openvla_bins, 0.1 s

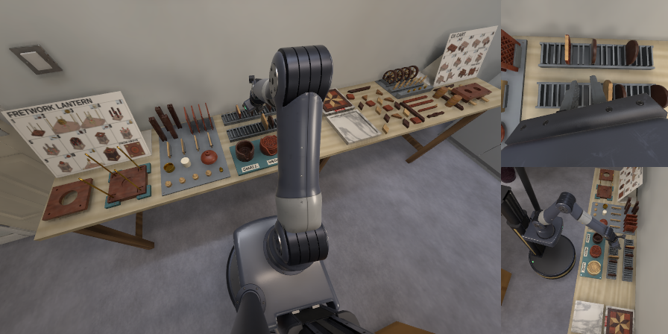R 8 -291 840, -16 -2 99, 82 -56 12, 24. Base. Head -12 57. Camera 1486, 0 -54 -84

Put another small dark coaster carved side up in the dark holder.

129 118 137 125 127 141 55 128 128 128 128 128
